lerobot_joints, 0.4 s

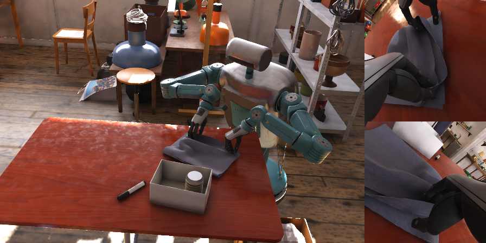R joints 106 20 -75 126 44 -103 83, 547 -14 770, 12 2 -99, 98 17 12, 34, tips 15 23 124, 21 71 126, 4 72 125. L joints 96 58 -57 137 77 -83 33, 490 170 764, -8 8 -99, -74 66 12, 0, tips 15 -37 126, 21 -52 126, 4 -52 125. Torso joints 33. Camera 1559 921 1684, -59 -61 -52, -74 67 5
{"right_j1.pos": 105.9, "right_j2.pos": 20.4, "right_j3.pos": -75.5, "right_j4.pos": 126.0, "right_j5.pos": 43.8, "right_j6.pos": -103.2, "right_j7.pos": 83.1, "right_grip.pos": 35, "right_thumb_x.pos": 14.9, "right_thumb_y.pos": 22.6, "right_thumb_z.pos": 124.4, "right_index_x.pos": 21.3, "right_index_y.pos": 71.0, "right_index_z.pos": 125.7, "right_middle_x.pos": 4.1, "right_middle_y.pos": 72.0, "right_middle_z.pos": 125.3, "left_j1.pos": 96.0, "left_j2.pos": 58.1, "left_j3.pos": -57.1, "left_j4.pos": 136.7, "left_j5.pos": 77.4, "left_j6.pos": -83.0, "left_j7.pos": 32.6, "left_grip.pos": 0, "left_thumb_x.pos": 14.8, "left_thumb_y.pos": -36.9, "left_thumb_z.pos": 126.1, "left_index_x.pos": 21.0, "left_index_y.pos": -51.5, "left_index_z.pos": 126.0, "left_middle_x.pos": 4.5, "left_middle_y.pos": -51.6, "left_middle_z.pos": 125.4, "t1.pos": 33.1}

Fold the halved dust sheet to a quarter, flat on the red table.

{"right_j1.pos": 106.6, "right_j2.pos": 20.1, "right_j3.pos": -74.8, "right_j4.pos": 124.5, "right_j5.pos": 48.2, "right_j6.pos": -103.4, "right_j7.pos": 82.7, "right_grip.pos": 37, "right_thumb_x.pos": 14.9, "right_thumb_y.pos": 22.3, "right_thumb_z.pos": 124.6, "right_index_x.pos": 21.3, "right_index_y.pos": 71.1, "right_index_z.pos": 125.2, "right_middle_x.pos": 4.0, "right_middle_y.pos": 74.1, "right_middle_z.pos": 125.2, "left_j1.pos": 95.4, "left_j2.pos": 58.3, "left_j3.pos": -57.4, "left_j4.pos": 136.7, "left_j5.pos": 77.2, "left_j6.pos": -82.8, "left_j7.pos": 32.4, "left_grip.pos": 0, "left_thumb_x.pos": 17.0, "left_thumb_y.pos": -58.0, "left_thumb_z.pos": 119.0, "left_index_x.pos": 19.6, "left_index_y.pos": -38.8, "left_index_z.pos": 121.2, "left_middle_x.pos": 4.7, "left_middle_y.pos": -46.5, "left_middle_z.pos": 123.2, "t1.pos": 34.1}
